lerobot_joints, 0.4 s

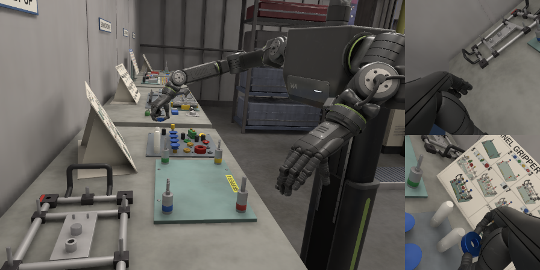R joints 14 80 -29 88 100 -40 -30, 479 -467 968, 1 3 -100, 92 39 2, 18, tips 14 17 90, 14 60 92, 6 37 58, -8 34 52, -18 34 47. L joints 116 102 -124 134 57 -58 41, 398 364 1060, 0 0 -100, -100 0 0, 81, tips 13 10 103, 18 -89 104, 3 -90 105, -11 -90 102, -24 -88 86. Torso joints 828. Base. Camera 753 758 1283, -35 -90 -28, -94 34 6
{"right_j1.pos": 13.7, "right_j2.pos": 79.5, "right_j3.pos": -29.4, "right_j4.pos": 88.2, "right_j5.pos": 100.4, "right_j6.pos": -40.1, "right_j7.pos": -30.4, "right_grip.pos": 23, "right_thumb_x.pos": 14.0, "right_thumb_y.pos": 17.0, "right_thumb_z.pos": 90.3, "right_index_x.pos": 13.9, "right_index_y.pos": 59.5, "right_index_z.pos": 91.6, "right_middle_x.pos": 5.6, "right_middle_y.pos": 36.7, "right_middle_z.pos": 58.4, "right_ring_x.pos": -8.4, "right_ring_y.pos": 33.8, "right_ring_z.pos": 51.8, "right_little_x.pos": -17.6, "right_little_y.pos": 33.7, "right_little_z.pos": 46.8, "left_j1.pos": 116.2, "left_j2.pos": 101.7, "left_j3.pos": -124.4, "left_j4.pos": 133.9, "left_j5.pos": 56.7, "left_j6.pos": -57.7, "left_j7.pos": 41.4, "left_grip.pos": 100, "left_thumb_x.pos": 12.7, "left_thumb_y.pos": 10.4, "left_thumb_z.pos": 103.3, "left_index_x.pos": 17.7, "left_index_y.pos": -89.0, "left_index_z.pos": 104.3, "left_middle_x.pos": 3.3, "left_middle_y.pos": -89.5, "left_middle_z.pos": 105.2, "left_ring_x.pos": -10.5, "left_ring_y.pos": -90.1, "left_ring_z.pos": 102.1, "left_little_x.pos": -23.6, "left_little_y.pos": -87.9, "left_little_z.pos": 85.7, "t1.pos": 827.7, "forward.pos": 0.0, "left.pos": 0.0, "turn_left.pos": 0.0}

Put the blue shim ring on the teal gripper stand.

{"right_j1.pos": 24.2, "right_j2.pos": 75.1, "right_j3.pos": -30.8, "right_j4.pos": 103.9, "right_j5.pos": 80.8, "right_j6.pos": -49.6, "right_j7.pos": -2.4, "right_grip.pos": 20, "right_thumb_x.pos": 13.5, "right_thumb_y.pos": 18.1, "right_thumb_z.pos": 89.9, "right_index_x.pos": 14.0, "right_index_y.pos": 56.7, "right_index_z.pos": 90.9, "right_middle_x.pos": 5.6, "right_middle_y.pos": 36.6, "right_middle_z.pos": 58.6, "right_ring_x.pos": -8.5, "right_ring_y.pos": 33.8, "right_ring_z.pos": 51.7, "right_little_x.pos": -17.2, "right_little_y.pos": 33.3, "right_little_z.pos": 47.0, "left_j1.pos": 116.2, "left_j2.pos": 101.6, "left_j3.pos": -124.4, "left_j4.pos": 133.9, "left_j5.pos": 56.8, "left_j6.pos": -57.7, "left_j7.pos": 41.4, "left_grip.pos": 100, "left_thumb_x.pos": 12.7, "left_thumb_y.pos": 10.4, "left_thumb_z.pos": 103.3, "left_index_x.pos": 17.7, "left_index_y.pos": -89.0, "left_index_z.pos": 104.3, "left_middle_x.pos": 3.3, "left_middle_y.pos": -89.5, "left_middle_z.pos": 105.2, "left_ring_x.pos": -10.5, "left_ring_y.pos": -90.1, "left_ring_z.pos": 102.1, "left_little_x.pos": -23.6, "left_little_y.pos": -87.9, "left_little_z.pos": 85.7, "t1.pos": 827.7, "forward.pos": 0.0, "left.pos": 0.0, "turn_left.pos": 0.0}
